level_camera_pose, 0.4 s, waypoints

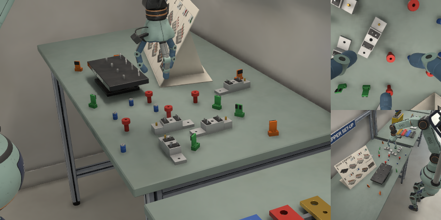R -48 541 1413, -1 100 0, -34 0 94, 76, tips 0 -51 147, 38 22 147, -38 22 147. Base. Camera 724, -3 43 90, 100 6 0
R488635603499600500466500594076t500500500i500500500m500500500 B500500500

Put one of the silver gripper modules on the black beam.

R493657598500600500466500594038t500515498i486492497m514492497
